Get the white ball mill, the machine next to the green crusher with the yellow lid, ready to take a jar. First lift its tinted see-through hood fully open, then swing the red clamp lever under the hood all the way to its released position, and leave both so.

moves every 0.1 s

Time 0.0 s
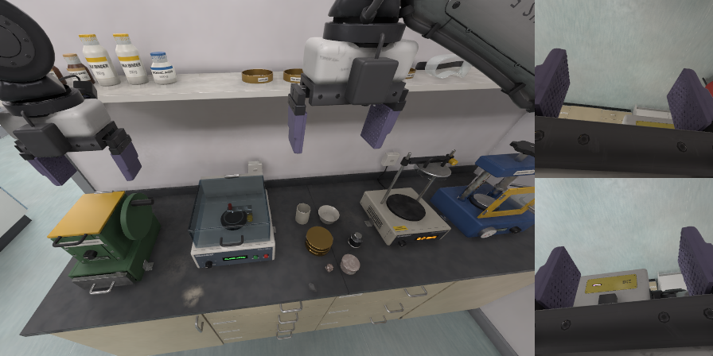C541 R521534306500600500599500511094e588526280 L431552310500600500599500511094e383542255

hold
B504500500
B515500500
B530500500
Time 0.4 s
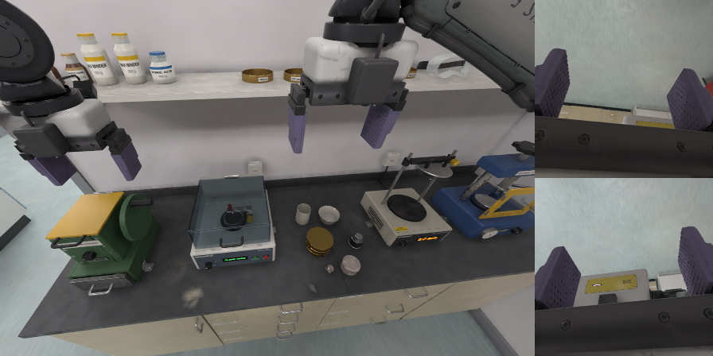C541 R521534306500600500599500511094e589526278 L431552310500600500599500511094e383542253

B544500500
B555500500
B561500499
B563500499
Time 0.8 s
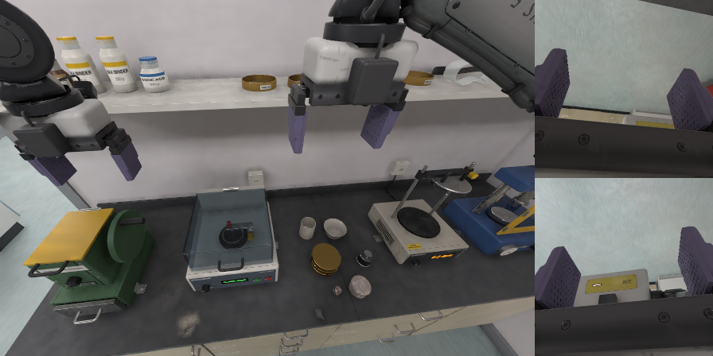C540 R521534306500600500599500511094e589526276 L431552310500600500599500511094e384542251

B560500499
B554500500
B543500500
B529500500
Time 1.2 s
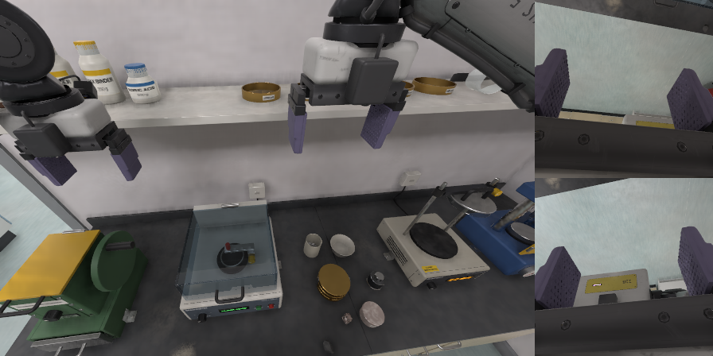C540 R521534306500600500599500511094e589526278 L431551310500600500599500511094e384542253

B514500500
hold
hold
hold
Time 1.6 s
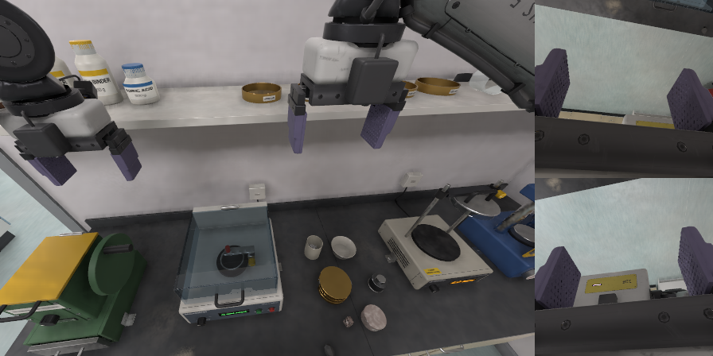C541 R521534306500600500599500511094e588526280 L431552310500600500599500511094e383542255

hold
hold
R496512498502497498500e502496496
R491526496505493496500e503491493
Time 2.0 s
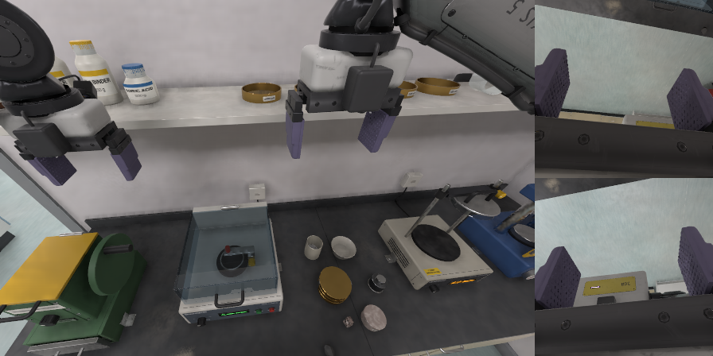C541 R520537306502600502599498514094e589525279 L431551310500600500599500511094e383542254

R485539494507489495500e502488491
R483545493508487494500e498491494
R482549492509486493500e494499502
R481550492509486493494e489506509
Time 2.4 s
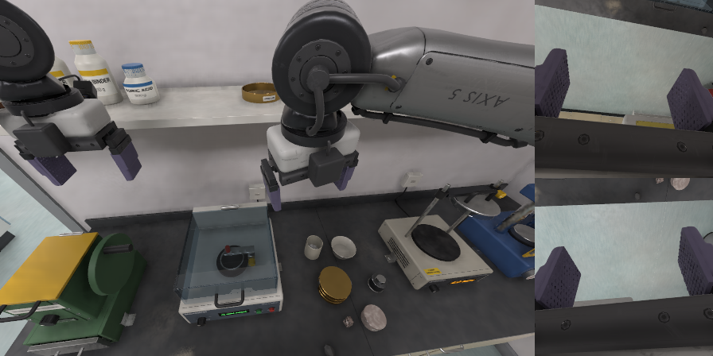C541 R513556303510598515594486531094e588523277 L431552310500600500599500511094e383542255

R480549492509485493500e485509512
R480549492509485493488e482510512
R480548491509485493500e478510512
R479548491509485493487e475510512
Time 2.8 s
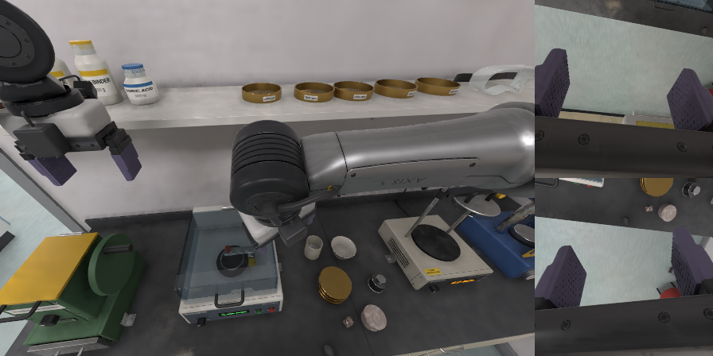C541 R505577299515594530583471548078e581526282 L431552310500600500599500511094e383542255

R479548492509485493500e471510512
R479546492510486493493
R480545492510486493500
R480545491509485493492
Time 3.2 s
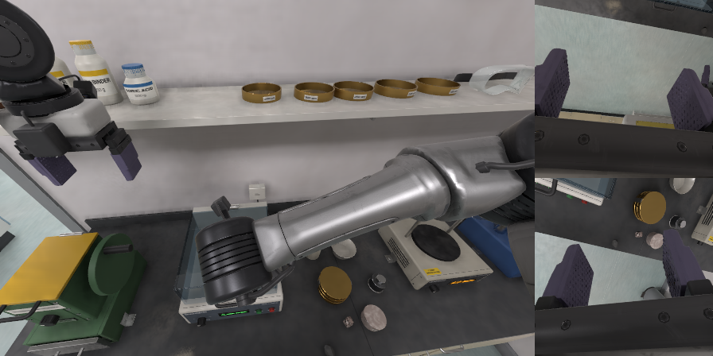C541 R496596296517587546568456558063e567531287 L431551310500600500599500511094e383542255

R481545492509485493500
R481544492509485493493
R481543493509485493500
R482542493509485493495
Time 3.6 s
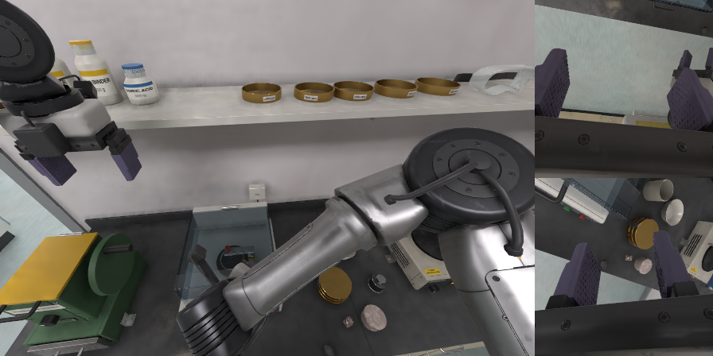C541 R488614293514578561549442564048e551538290 L431552310500600500599500511094e383542255

R482542493510485493500
R483541493510485493497
R484540494509485493500
R485538495509485493500
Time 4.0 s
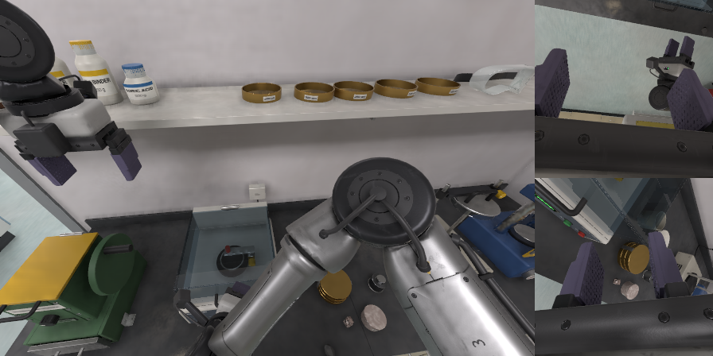C541 R481631291507568573529429564044e535548291 L431552310500600500599500511094e383542255

R485538495509485492500e470534499
R486537495510485492500e478545502
R488537496509485493500e484545502
R489535497509485493500e487542500
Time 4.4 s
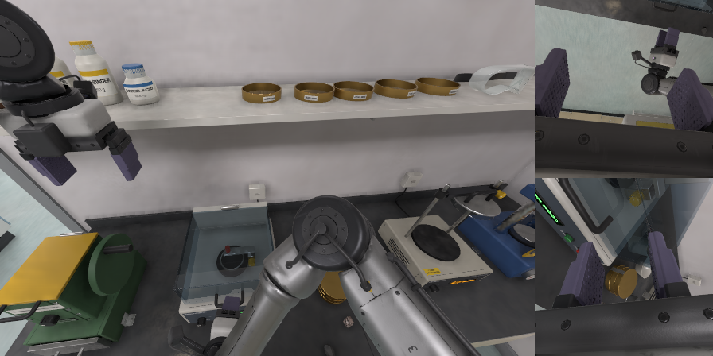C541 R476647289497557582507418557044e524564291 L431552310500600500599500511094e383542255

R490531498509487494500e490538499
R492527498507489495500e494535499
R495522499505493496500e500530500
R497518500502496498500e500523499
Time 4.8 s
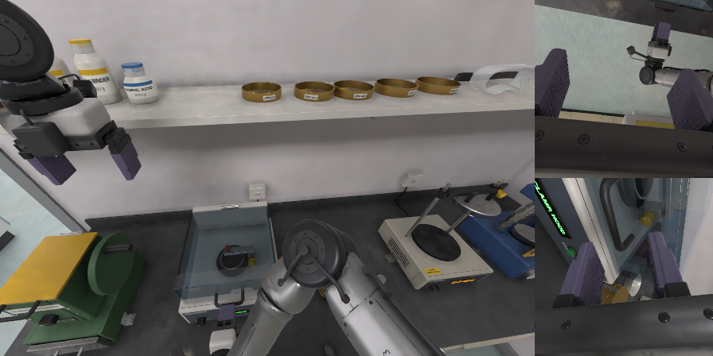C541 R473657288489550586494413550044e522578290 L431551310500600500599500511094e383542255

R498510500e501511500
hold
hold
hold
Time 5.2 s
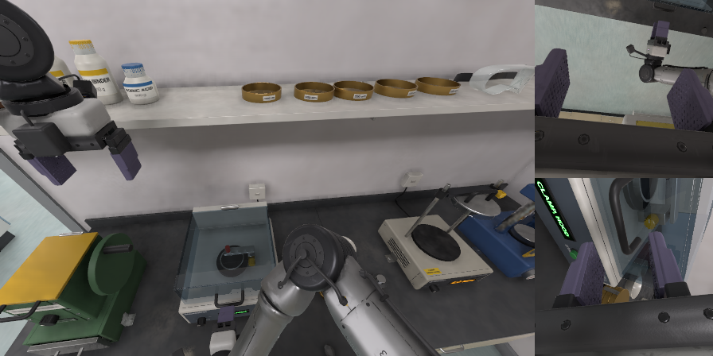C541 R472659288489550586493413550044e522581290 L431551310500600500599500511094e383542255

R498507510500501500493
R497513519
R496515522500501500500e510515503
R497513520500501500493e514519504
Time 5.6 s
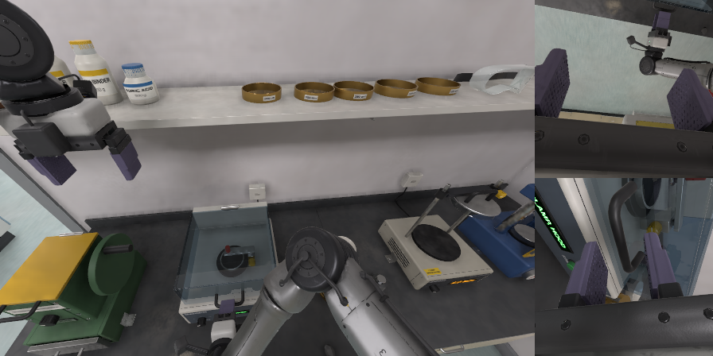C541 R471664295490550586494413550033e523584290 L431551310500600500599500511094e383542255

R498511516e512516503
R499507512500500500493e505506501
R499503506
R500501502500500500495
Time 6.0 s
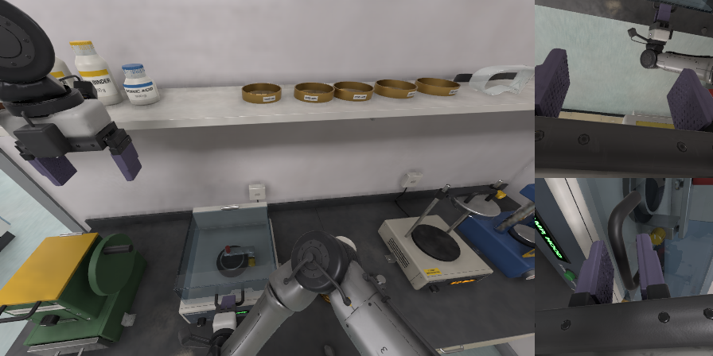C541 R471667299490550586494413550021e526588291 L431552310500600500599500511094e383542255

hold
R500500500500500500493
hold
R500499500500500500496
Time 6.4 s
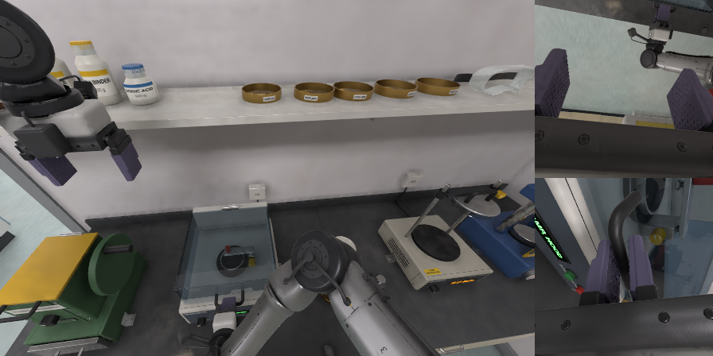C541 R471667299490550586494413550011e526588291 L431552310500600500599500511094e383542255

hold
R500500500500500501497
hold
R500498499500501501497
R500493498500501501497
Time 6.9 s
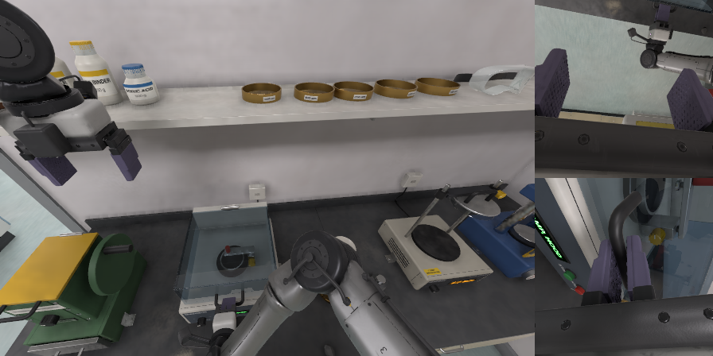C541 R471667299490550586493413550010e526588291 L431552310500600500599500511094e383542255

R500484497501501501497
R501471496502501501500
R501461496504501502497
R500449498504501502500e506469504
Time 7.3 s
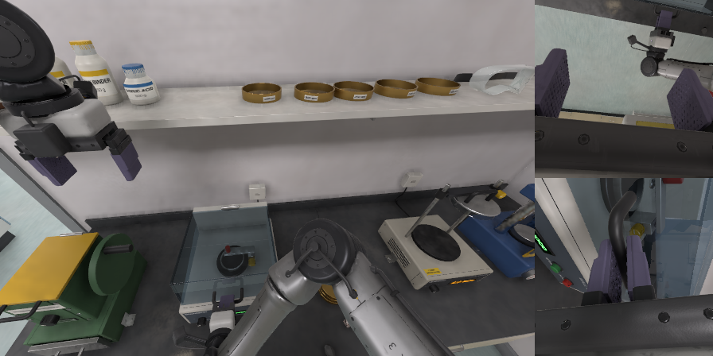C541 R471654298490548587494412547010e526581292 L431552310500600500599500511094e383542255

R500442501505501501500
R499439505505501501500
R499440509506501501500
R499441514506501501500e512461498
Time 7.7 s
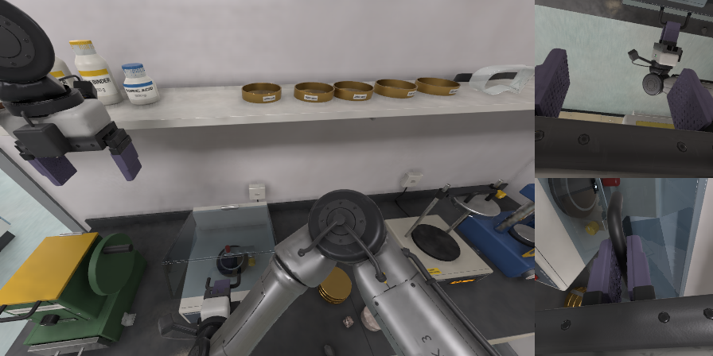C541 R471630300490543590495410542010e530564293 L431552310500600500599500511094e383542255

R498442519506500501500e517462498
R498443523506500501500e518464497
R497445528506500501500
R497447532506500501500
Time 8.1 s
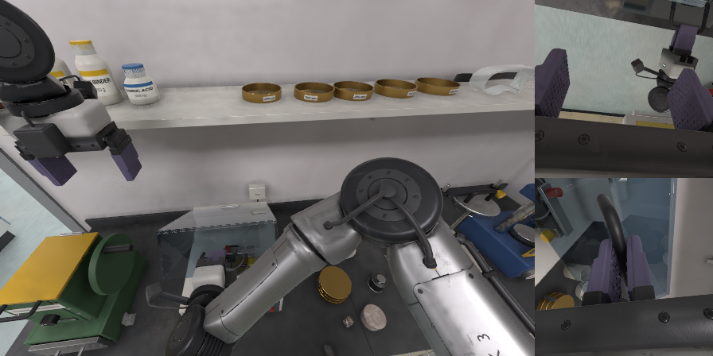C541 R470608308489537592496407537010e537549292 L431552310500600500599500511094e383542255

R496449536506500501500
R496452540506500500500
R496454543506500500500
R495458546505500500497e509480492
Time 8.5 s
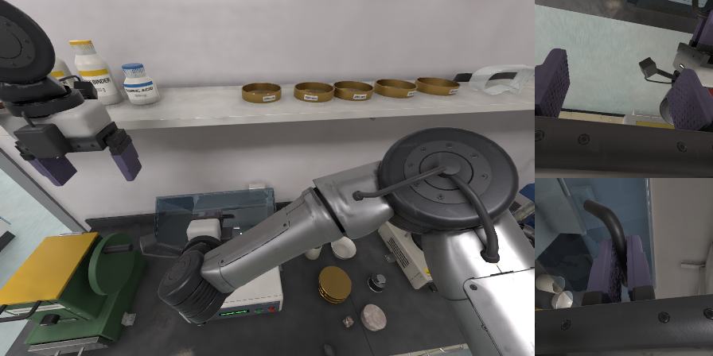C541 R468589323490531594497405531010e544537289 L431552310500600500599500511094e383542255

R495461549505499500500e504479490
R495465551506499500500
R495468553506499500500
R495472554506499500500
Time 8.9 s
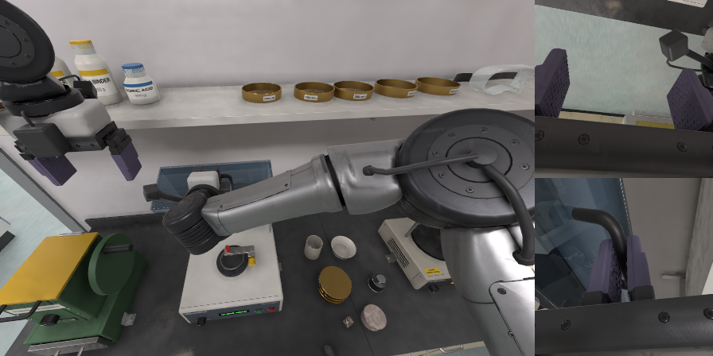C541 R466575343489525596498403525010e545532286 L431552310500600500599500511094e383542255

R495476555505499499500e488499497
R495481552505500499500e484501497
R496486546e486507500
R497490537502499499500e490510503
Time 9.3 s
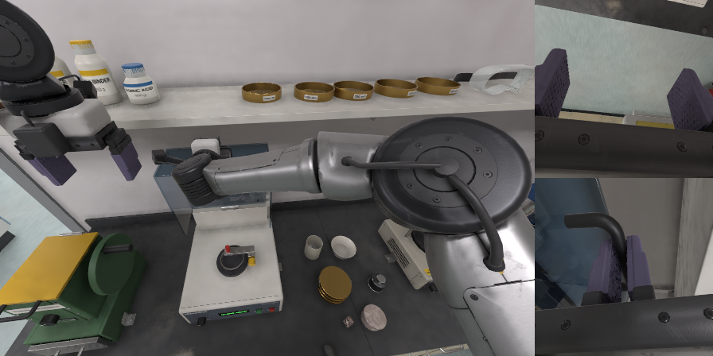C541 R463568362490522597499402522010e540533286 L431551310500600500599500511094e383542255

R498493531
R499495523
R499496517
hold
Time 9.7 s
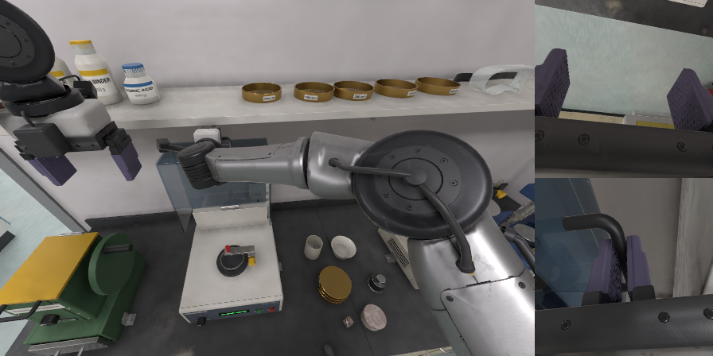C541 R462567370490522597499402522010e537537287 L431552310500600500599500511094e383542255

hold
R501498504
hold
R501499504501499499515
R501499504501499499514
hold
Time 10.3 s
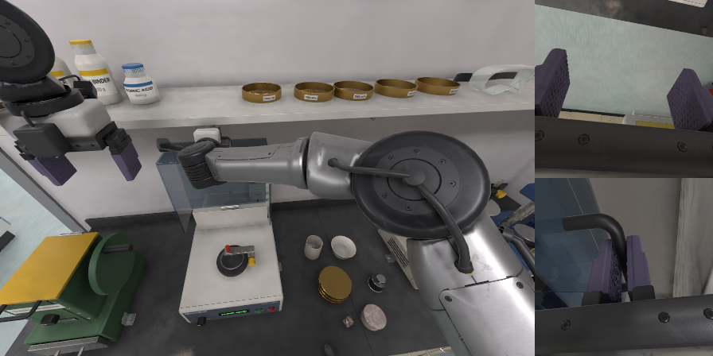C541 R463567370490521597499402521013e537537287 L431552310500600500599500511094e383542255

hold
hold
hold
R501502500
R502500489
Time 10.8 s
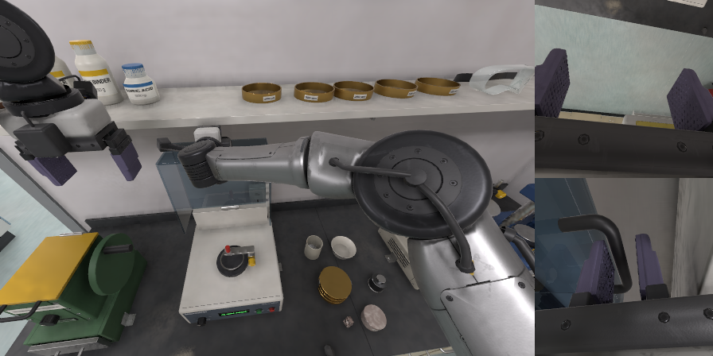C541 R463567370489521597498402521024e537537287 L431552310500600500599500511094e383542255

R503499476500501500500
R504501467498503504500
R504505465495506508500
R504509467493508512500
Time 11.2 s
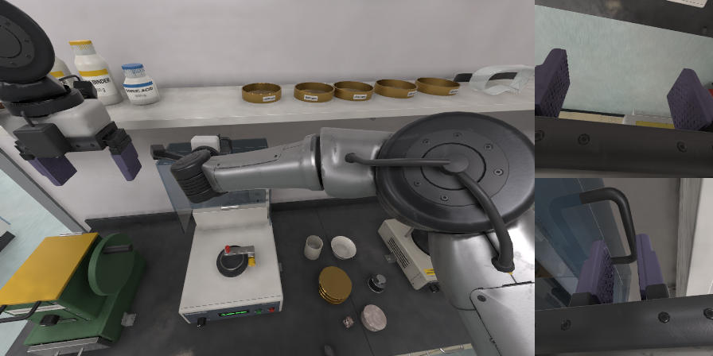C541 R464567359492523597504403524024e540531285 L431552310500600500599500511094e383542255

R504513469492510513500
R504517472491510514500
R503520474491510514505
R502524476491510514500
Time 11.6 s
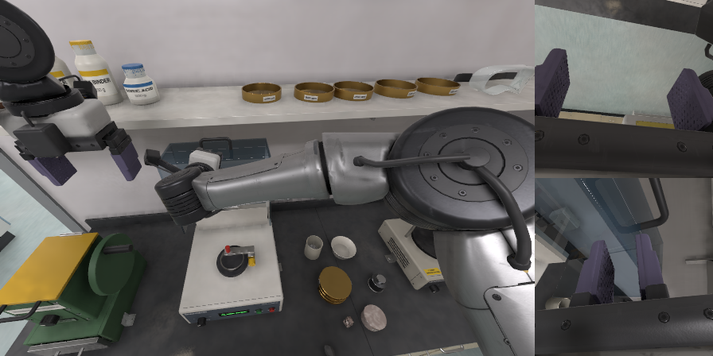C541 R466573347499533594527409532024e542531285 L431552310500600500599500511094e383542255

R501526477491510513500
R502528478492510513500
R502529480492510514503
R501532483492510514500
